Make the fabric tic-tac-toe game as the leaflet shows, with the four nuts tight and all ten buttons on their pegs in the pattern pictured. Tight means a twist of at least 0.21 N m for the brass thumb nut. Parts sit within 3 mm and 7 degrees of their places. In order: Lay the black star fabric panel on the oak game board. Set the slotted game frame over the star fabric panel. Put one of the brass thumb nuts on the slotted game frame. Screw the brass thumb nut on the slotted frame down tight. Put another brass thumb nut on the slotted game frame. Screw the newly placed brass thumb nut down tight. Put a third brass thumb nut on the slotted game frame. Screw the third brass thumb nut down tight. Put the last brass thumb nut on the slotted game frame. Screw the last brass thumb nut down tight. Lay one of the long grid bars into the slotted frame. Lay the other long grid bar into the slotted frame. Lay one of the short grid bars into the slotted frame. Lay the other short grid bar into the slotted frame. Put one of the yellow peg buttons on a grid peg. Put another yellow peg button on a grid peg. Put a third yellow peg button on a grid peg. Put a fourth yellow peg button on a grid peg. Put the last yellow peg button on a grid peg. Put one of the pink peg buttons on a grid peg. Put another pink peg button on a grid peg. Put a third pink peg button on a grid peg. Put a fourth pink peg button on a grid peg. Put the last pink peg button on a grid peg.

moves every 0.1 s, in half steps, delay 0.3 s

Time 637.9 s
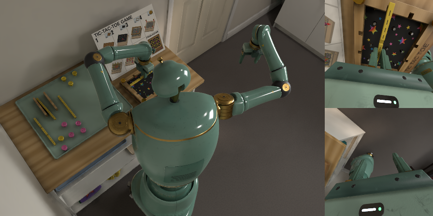C558 R631800517500600500600500506075e657779458 L488832511500600499568499427009e433755470

L500514500
L502508500
L500502500
hold
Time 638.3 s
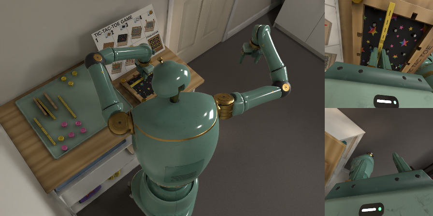C558 R631800517500600500600500506075e657779458 L488835511500600500568500427009e433757471

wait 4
L500500498
L500500496
hold
L498500496498500500500
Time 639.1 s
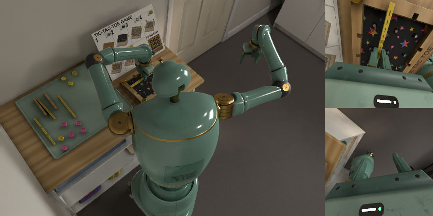C558 R631800517500600500600500506075e657779458 L488836511500600500568500427009e433758471

hold
hold
L500500498
hold
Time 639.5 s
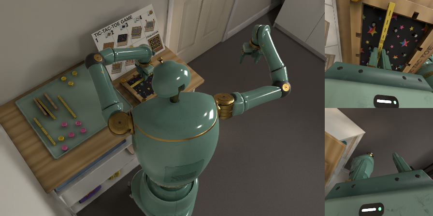C558 R631800517500600500600500506075e657779458 L488836511500600499568499427009e433758471

hold
hold
hold
hold
L500500500
L502502500
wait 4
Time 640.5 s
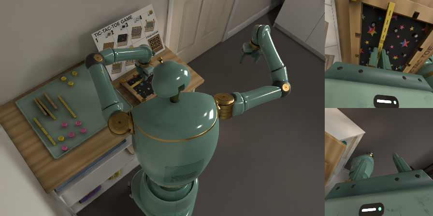C558 R631800517500600500600500506075e657779458 L489837511500600499568499427009e433758471

L500502498
L500504498
hold
L500498500
L500498498
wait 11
L498500500
hold
hold
L500500498
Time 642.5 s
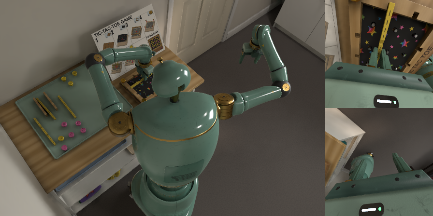C558 R631800517500600500600500506075e657779458 L489837511500600499568499427009e433758471

L500502498
hold
L500504498
hold
L500502498
L500504498
